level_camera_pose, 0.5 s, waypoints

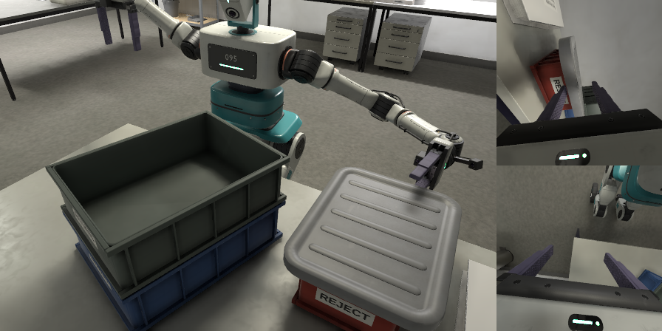R -425 349 1229, 0 100 0, 86 0 -52, 128. L 395 524 667, -69 0 -73, 0 -100 0, 64. Camera 651, 0 57 82, 100 -1 0
R394587557500600500586500448128 L599631417431500427500400500064

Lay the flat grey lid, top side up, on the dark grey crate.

L594634411
